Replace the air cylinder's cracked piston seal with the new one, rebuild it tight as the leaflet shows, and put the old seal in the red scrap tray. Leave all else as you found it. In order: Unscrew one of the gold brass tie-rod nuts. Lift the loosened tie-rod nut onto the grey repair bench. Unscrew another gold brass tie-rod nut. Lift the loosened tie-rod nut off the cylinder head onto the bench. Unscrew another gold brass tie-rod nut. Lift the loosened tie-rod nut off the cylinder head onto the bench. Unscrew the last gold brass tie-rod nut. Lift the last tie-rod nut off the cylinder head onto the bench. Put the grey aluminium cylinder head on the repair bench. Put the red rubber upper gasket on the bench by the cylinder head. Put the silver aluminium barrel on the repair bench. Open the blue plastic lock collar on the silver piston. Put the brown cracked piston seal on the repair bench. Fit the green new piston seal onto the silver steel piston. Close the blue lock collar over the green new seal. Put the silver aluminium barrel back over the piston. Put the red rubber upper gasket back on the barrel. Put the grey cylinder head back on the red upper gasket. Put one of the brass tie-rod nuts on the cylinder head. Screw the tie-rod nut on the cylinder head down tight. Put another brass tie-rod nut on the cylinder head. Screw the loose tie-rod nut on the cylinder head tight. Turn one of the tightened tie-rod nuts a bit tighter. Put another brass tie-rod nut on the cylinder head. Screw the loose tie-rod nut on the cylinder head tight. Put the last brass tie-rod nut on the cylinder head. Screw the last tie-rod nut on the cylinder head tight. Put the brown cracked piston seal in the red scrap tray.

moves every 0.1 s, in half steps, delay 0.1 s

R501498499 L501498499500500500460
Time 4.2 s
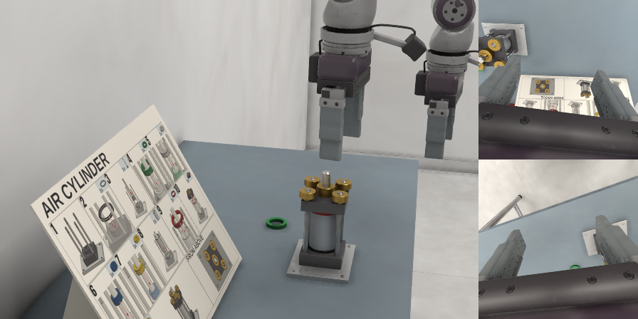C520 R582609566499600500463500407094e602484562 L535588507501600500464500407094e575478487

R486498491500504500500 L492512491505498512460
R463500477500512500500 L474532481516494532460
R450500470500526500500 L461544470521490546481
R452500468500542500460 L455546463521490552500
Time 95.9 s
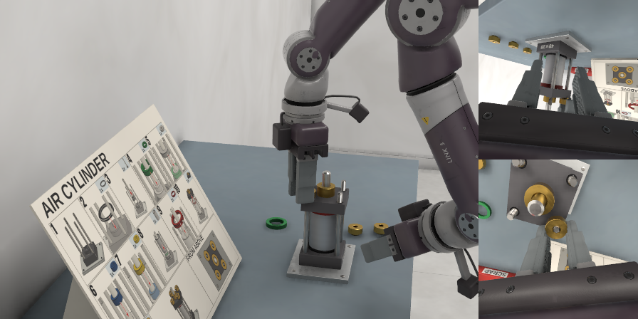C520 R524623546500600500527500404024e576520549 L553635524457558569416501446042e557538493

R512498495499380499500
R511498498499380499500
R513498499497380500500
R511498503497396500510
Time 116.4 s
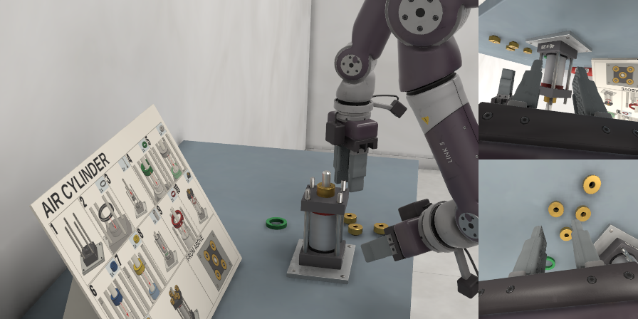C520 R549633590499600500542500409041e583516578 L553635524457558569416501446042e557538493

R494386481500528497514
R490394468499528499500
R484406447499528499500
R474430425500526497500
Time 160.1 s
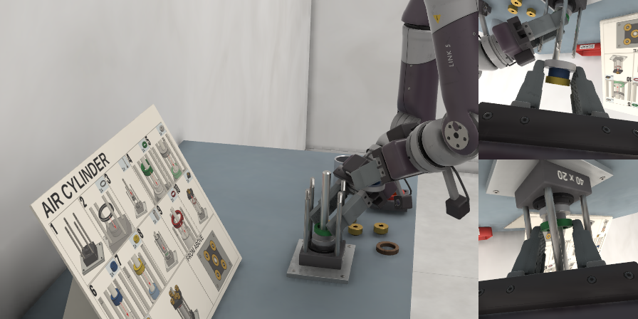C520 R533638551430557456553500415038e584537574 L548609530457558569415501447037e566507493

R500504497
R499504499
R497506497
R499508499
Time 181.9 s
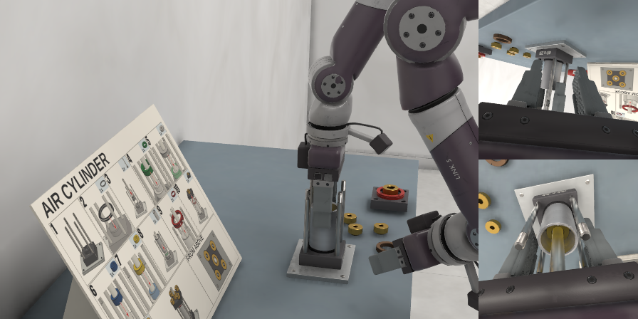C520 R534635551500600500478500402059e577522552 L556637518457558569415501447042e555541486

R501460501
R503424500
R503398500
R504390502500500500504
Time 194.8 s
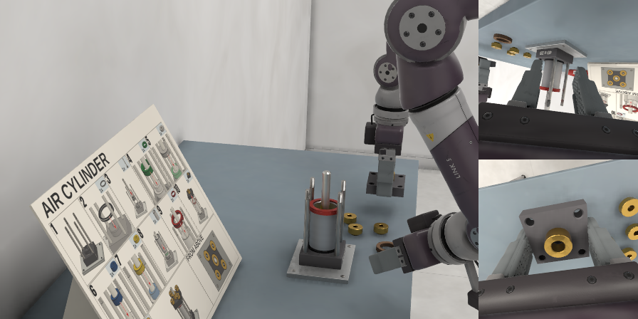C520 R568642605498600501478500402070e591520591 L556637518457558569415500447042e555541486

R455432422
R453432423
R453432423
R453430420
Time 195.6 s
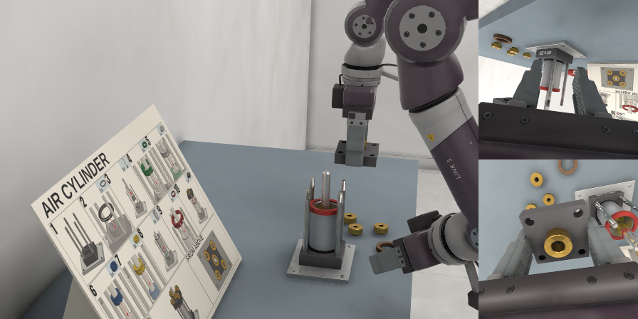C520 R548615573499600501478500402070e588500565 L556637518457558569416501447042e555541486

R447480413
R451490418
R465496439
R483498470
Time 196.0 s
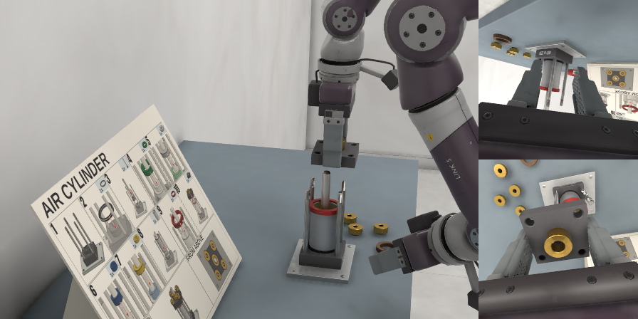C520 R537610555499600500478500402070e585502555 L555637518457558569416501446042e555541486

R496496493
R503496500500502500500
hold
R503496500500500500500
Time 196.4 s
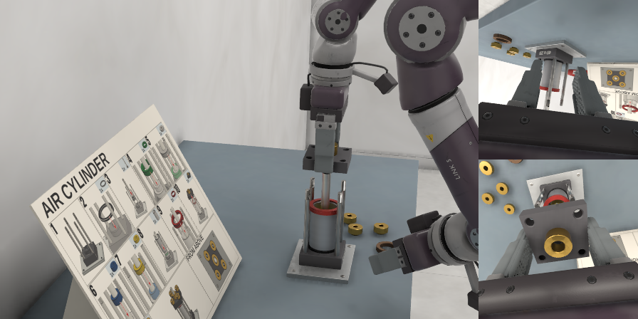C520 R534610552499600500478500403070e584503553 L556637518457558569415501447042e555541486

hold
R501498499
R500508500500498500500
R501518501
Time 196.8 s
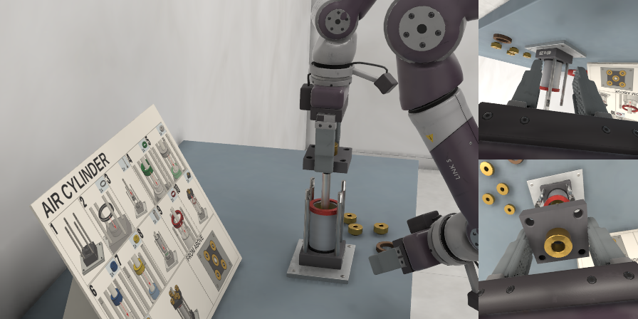C520 R534611551499600500478500403070e584503553 L556637518457558569415501447042e555541486

R501528501
R503534500
R503530500500500500500
R503526500
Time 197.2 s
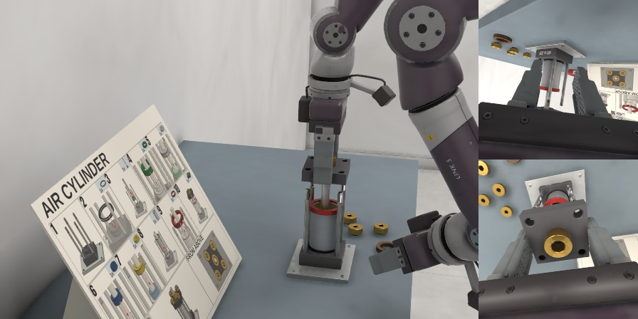C520 R534616552499600500479500402070e582508553 L556637518457558569415501447042e555541486

R501522499
R503522500
R503524500
R503530500
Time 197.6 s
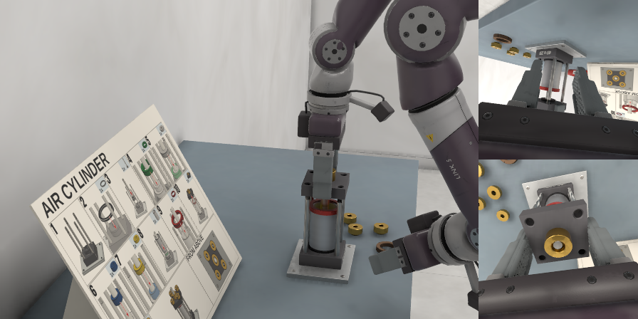C520 R534622551500600500478500402070e580512552 L556637518457558569415501447042e555541486

R500526500
R501520501
R501508501
R501502499
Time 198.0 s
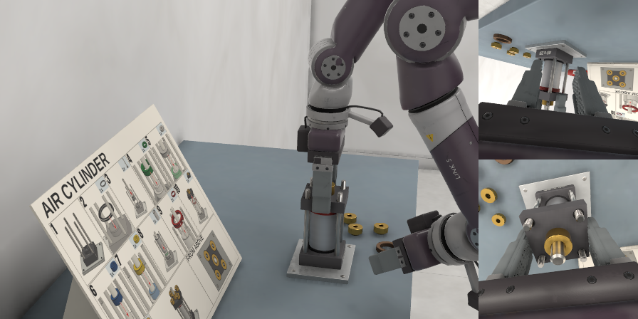C520 R534628552499600500478500402070e578517552 L556637518457558569415501447042e555541486

hold
hold
R503502500500500500517
hold
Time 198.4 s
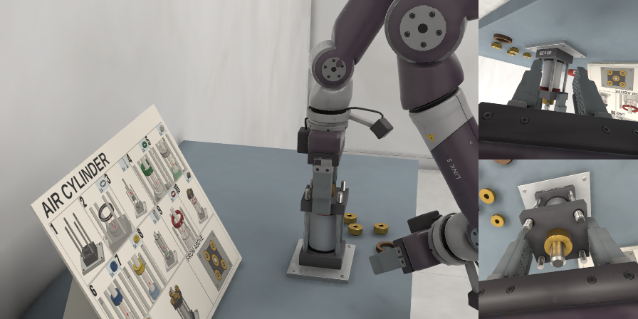C520 R534628552499600500478500402070e578517553 L556637518457558569415501447042e555541486

R503500500
hold
R503480500
R503448500
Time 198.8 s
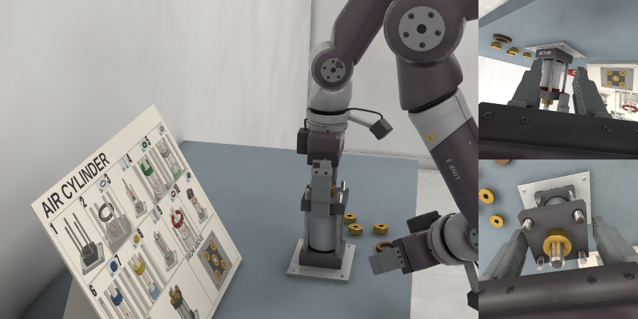C520 R534629551499600500478500402087e578517553 L555637518457558569415501447042e555541486

R504420502
R506404503500498500500
R522418518500498500460
R549454544500496500460
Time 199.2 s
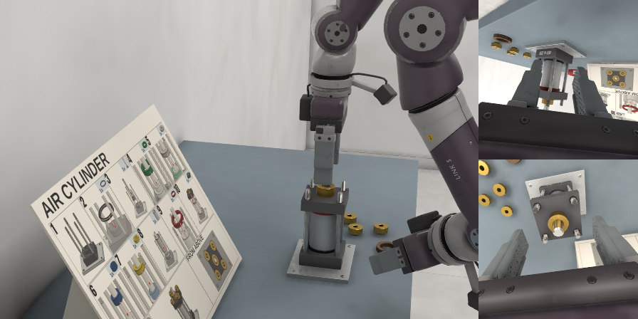C520 R534612552498600500479499402087e582506553 L556637518457558569415501447042e555541486

R570492566500496497460
R575516572500496497485
R570538566
R563558556501496499500
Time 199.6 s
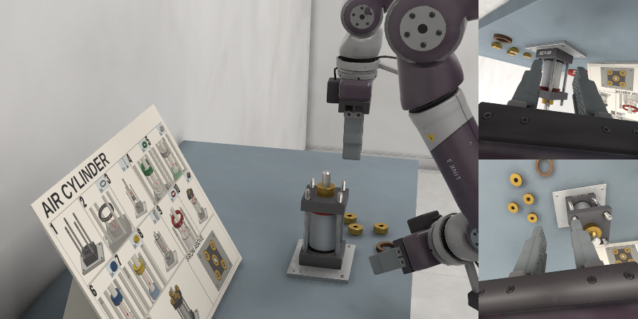C520 R548612564499600499482499402035e589498559 L556637518457558569415501447042e555541486

R553574546501496499500
R544582538500496500500
R540588537500496500500
R541590535501496501500
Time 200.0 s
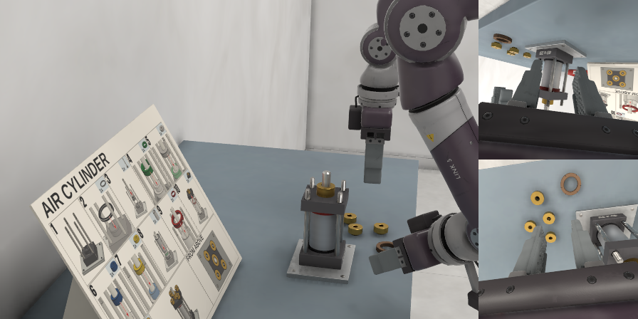C520 R558628574500600499485499401035e587505567 L556637518457558569415501447042e555541486

R538586533501496501500
R533574530
R525552521
R512524510
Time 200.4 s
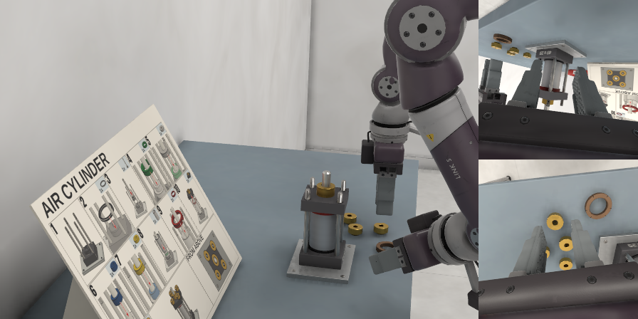C520 R565645580500600499487499401035e584519574 L556637518457558569415501447042e555541486

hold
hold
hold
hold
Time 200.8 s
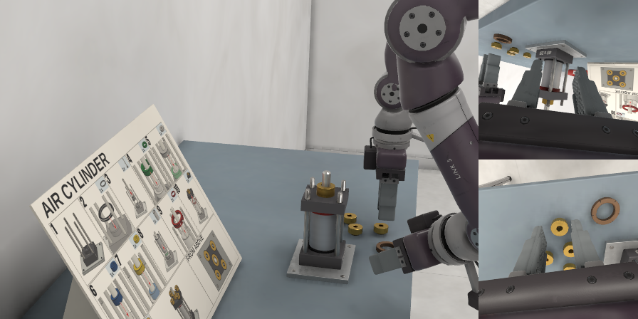C520 R565646581499600500487500401035e584522575 L556637518457558569415501447042e555541486

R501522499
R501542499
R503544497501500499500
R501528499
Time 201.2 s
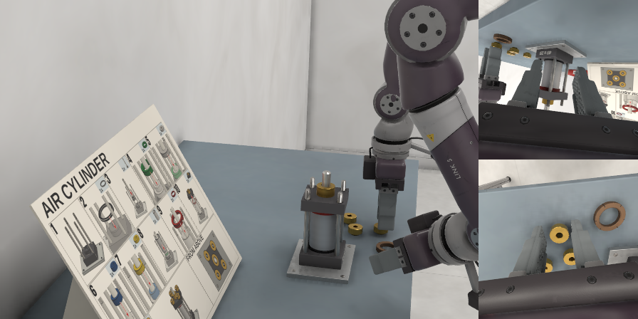C520 R566651581500600500487500401035e583526575 L556637518457558569415501447042e555541486

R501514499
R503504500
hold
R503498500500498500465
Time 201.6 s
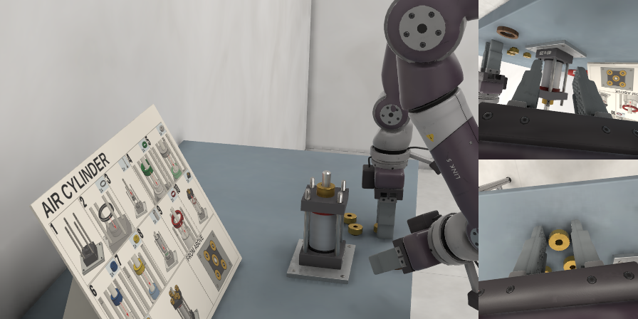C520 R565655581500600500487500401035e582530575 L556637518457558569415501447042e555541486

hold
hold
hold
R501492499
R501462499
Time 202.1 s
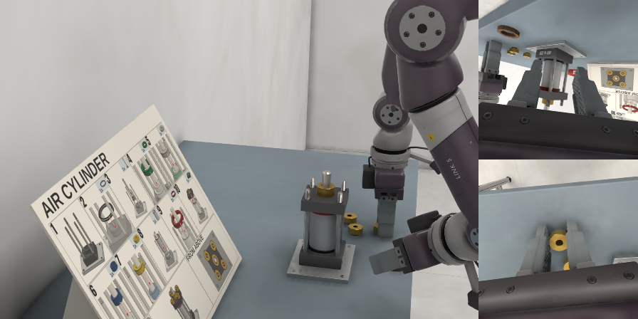C520 R566655581500600500488500401024e582530575 L556637518457558569415501447042e555541486

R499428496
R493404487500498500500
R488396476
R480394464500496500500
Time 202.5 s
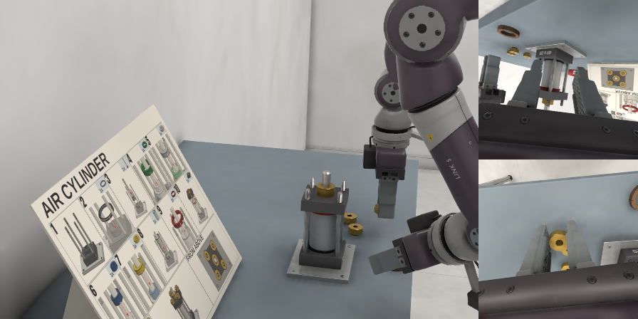C520 R565643580499600501488500401024e584519574 L556637518457558569415501447042e555541486

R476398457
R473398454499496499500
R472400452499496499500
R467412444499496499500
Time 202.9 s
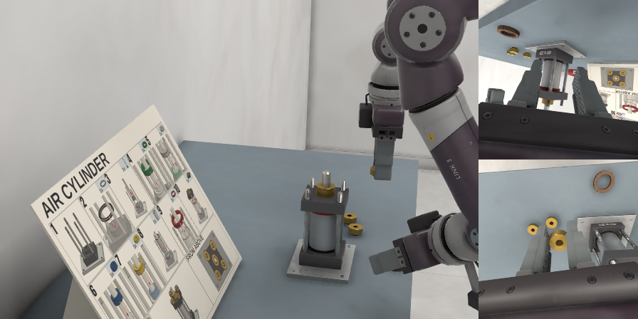C520 R561624573499600501490501401024e590501566 L556637518457558569415501447042e555541486

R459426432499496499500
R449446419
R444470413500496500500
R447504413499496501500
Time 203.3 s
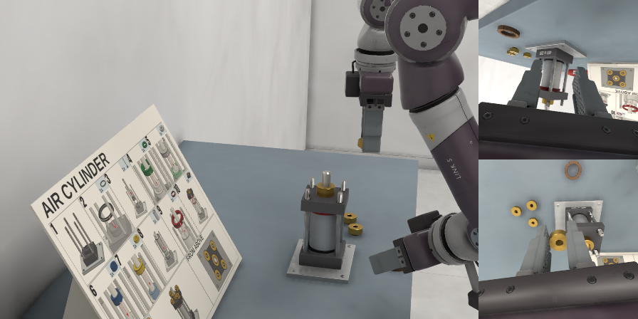C520 R551606558500600501493501400024e593493556 L556637518457558569415501447042e555541486

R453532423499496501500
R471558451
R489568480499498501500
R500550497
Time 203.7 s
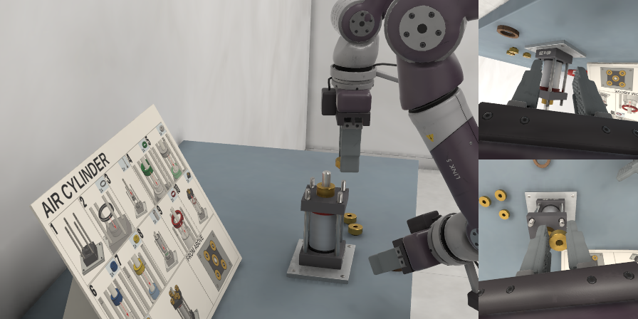C520 R542610544500600501495501400024e586501548 L555637518457558569416501446042e555541486

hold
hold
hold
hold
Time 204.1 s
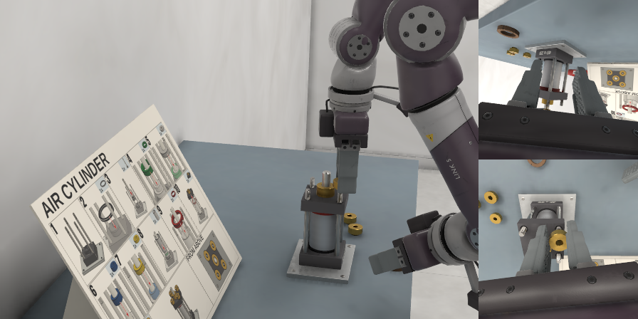C520 R541618543500600501496501400024e584505547 L556637518457558569415501447042e555541486

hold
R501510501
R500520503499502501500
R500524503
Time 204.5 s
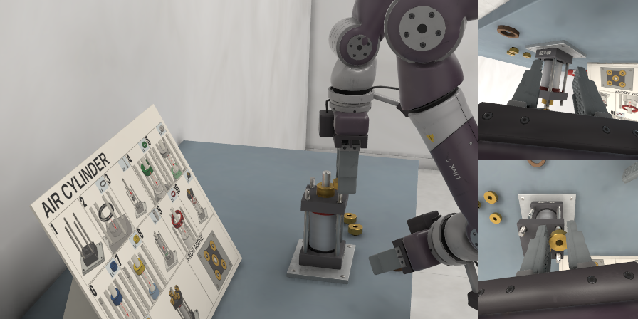C520 R541618543500600501496501400024e584506547 L556637518457558569415501447042e555541486

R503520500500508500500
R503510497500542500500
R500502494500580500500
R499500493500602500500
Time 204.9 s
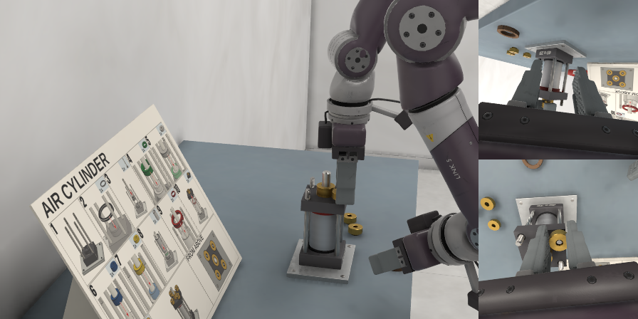C520 R541623543500600500490500400024e582509547 L556637518457558569415501447042e555541486

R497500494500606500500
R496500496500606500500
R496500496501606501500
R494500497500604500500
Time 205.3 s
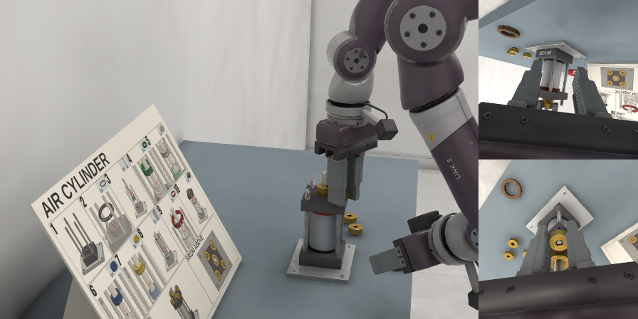C520 R540623542500600500427500432024e582510547 L556637518457558569415501447042e555541486

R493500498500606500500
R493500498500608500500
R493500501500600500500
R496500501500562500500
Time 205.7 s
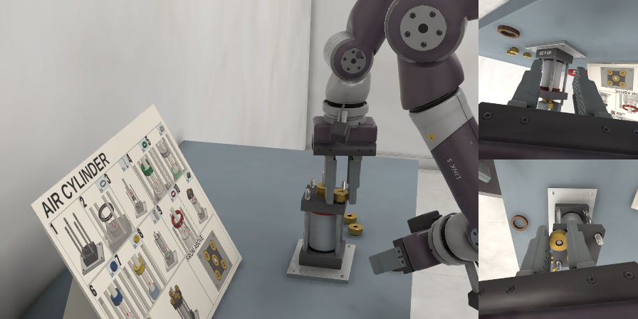C520 R539623542500600500401500512024e581511547 L556637518457558569415501447042e555541486

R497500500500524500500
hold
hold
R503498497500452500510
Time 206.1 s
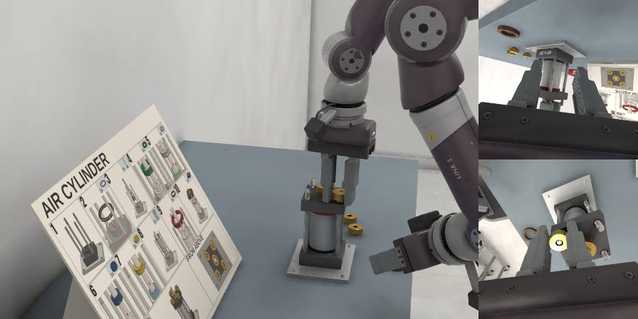C520 R538623542499600500408500539024e581511547 L556637518457558569415501447042e555541486

R506498497500406500500
R510498499500386500500
R513498502500386500500
R514498503500384500500
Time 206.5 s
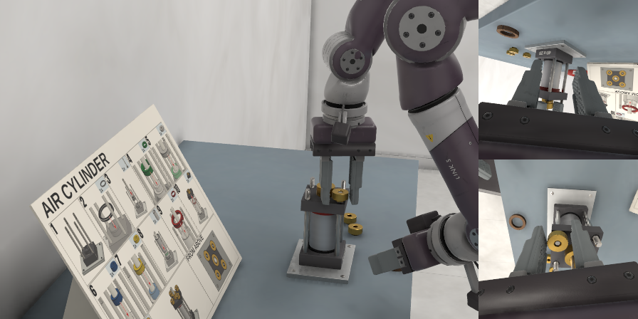C520 R539623542500600500401500488034e582510546 L555637518457558569415501447042e555541486

R513498505500384500500 L503498500
R508498506500384500500
R507498507499386499500
R505498509499384499500
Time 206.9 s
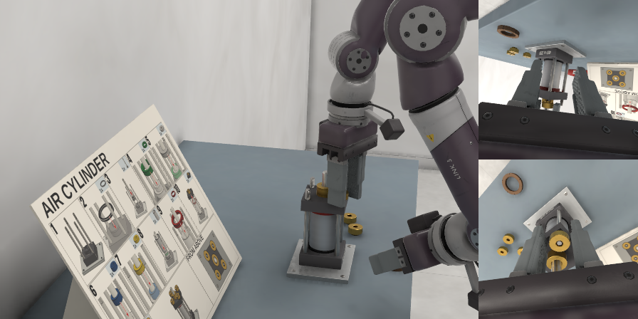C520 R541623542499600500442500418034e582509547 L556637518457558569415501447042e555541486

R504498510499400501466
R503498503500482500500
R503498494500568500500
R500498492500614500500
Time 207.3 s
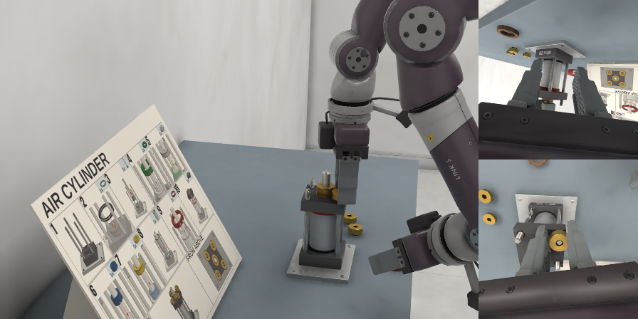C520 R541623544499600499501499400025e582509548 L555637518457558569415501447042e555541486

R499498490500626500500
R496498490500628500500
R495498491500624500500
R492498494501622499500
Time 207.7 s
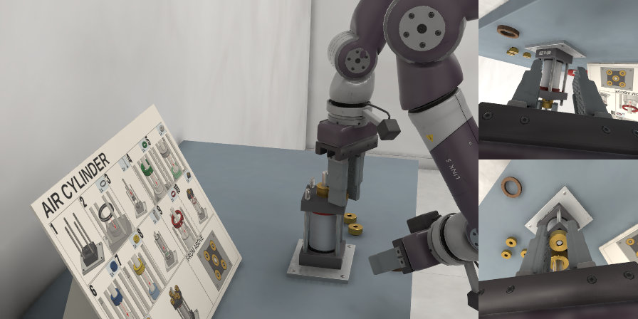C520 R541623542499600500429499430025e582509547 L555637518457558569415501447042e555541486

R492498497501624499500
R490498498500624500500
R492498500500606500510
R497498497500524500500
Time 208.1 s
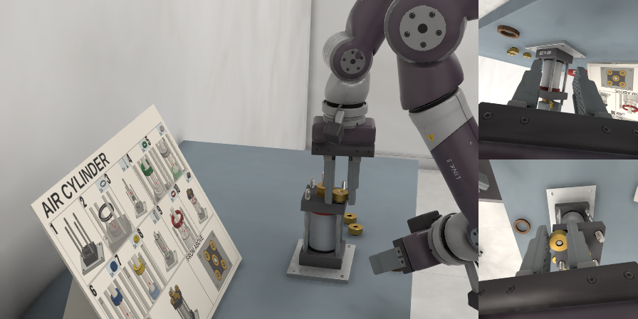C520 R539623542500600500403500522025e581511546 L556637518457558569415501447042e555541486

R509500497500436500500
R513498499499386501500
R514498501499374501500
R513498505499374501500
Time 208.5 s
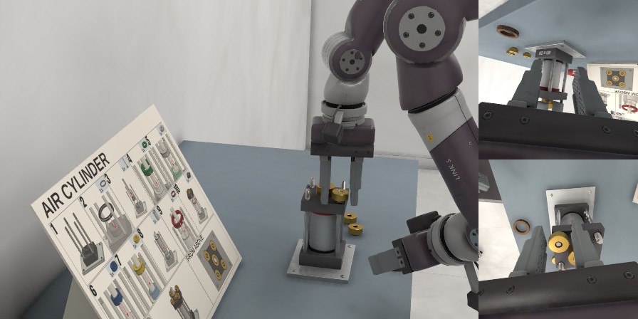C520 R539623541500600500400500500035e582510546 L555637518457558569415501447042e555541486

R511498506500374500500
R510498507500376500500
R508498509500378500500
R507498510500376500500
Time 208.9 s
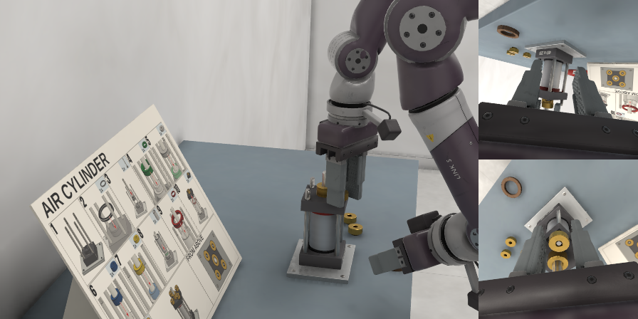C520 R541623542499600500438499422035e582509547 L555637518457558569415501447042e555541486

R504498510500392500465
R503498503500474500500
R502498496500566500500
R500500492500614500500
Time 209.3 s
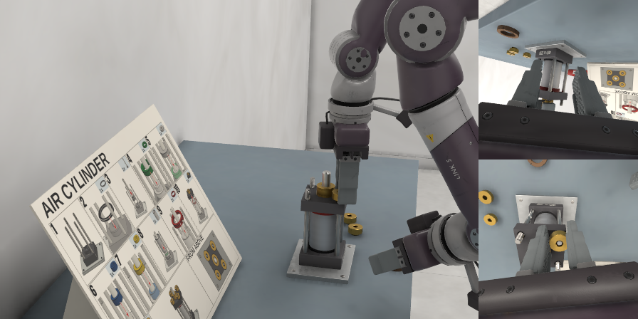C520 R541623544500600500495500400024e582509548 L555637518457558569415501447042e555541486

R497500491500624500500
R495500491500624500500
R493500493500622500500
R492498494500624500500
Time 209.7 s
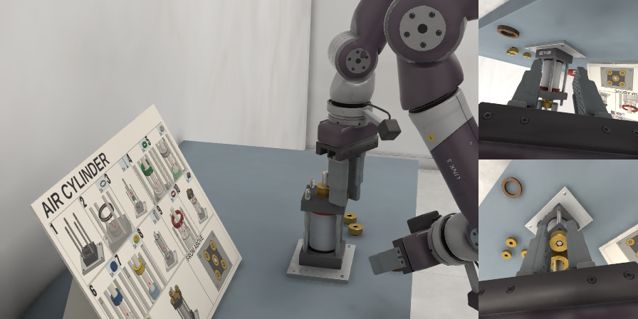C520 R540623542499600500422499438024e582510547 L556637518457558569415501447042e555541486

R492498497500626500500
R490498498500624500500
R490498501500608500510
R497498500500528500500
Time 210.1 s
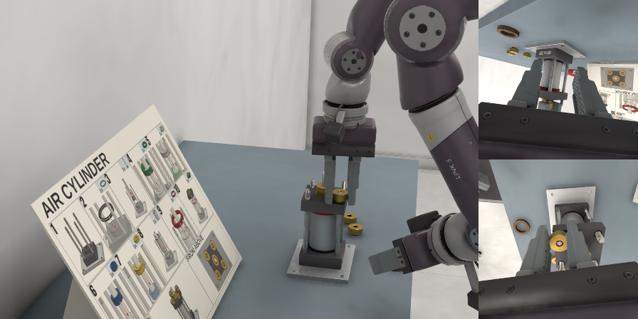C520 R539623542499600500402499522024e582511546 L555637518457558569415501447042e555541486

R504498499500438500500
R513500499500388500500
R514500501500380500500
R513498502500380500500
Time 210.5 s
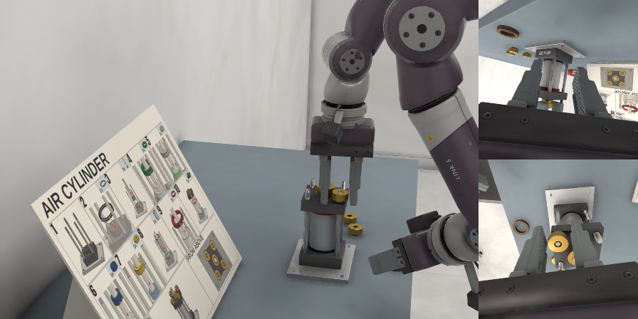C520 R539623541499600500400499500034e582510546 L555637518457558569415501447042e555541486

R513498505500378500500
R510498507500380500500
R508498509499382499500
R507498510499380499500
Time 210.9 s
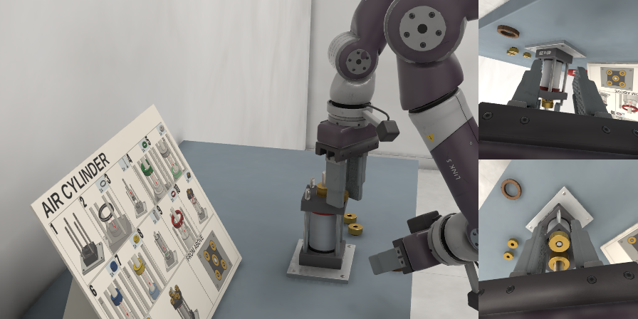C520 R541623542499600500434500424034e582510547 L555637518457558569415501447042e555541486

R504498510500390500500
R504498507500428500500
R503498503500470500500
hold
